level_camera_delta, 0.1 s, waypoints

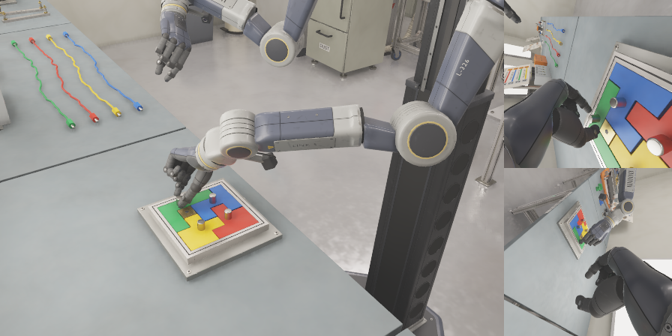R -206 452 1076, -48 81 -33, 54 -2 -84, 20, tips 15 23 124, 15 71 126, 6 44 74, -10 40 66, -21 39 59. L -140 596 781, -47 86 -18, 33 -2 -95, 13, tips 15 -27 124, 15 -67 126, 6 -45 70, -10 -41 64, -22 -40 57. Base. Camera 644, 1 56 83, 100 -1 0

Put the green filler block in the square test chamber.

R500500500500500500501t500500500i500500500m500500500r500500500l500500499 L509473495500499500501t500500500i500500500m500501502r500500501l501500500 B500499500
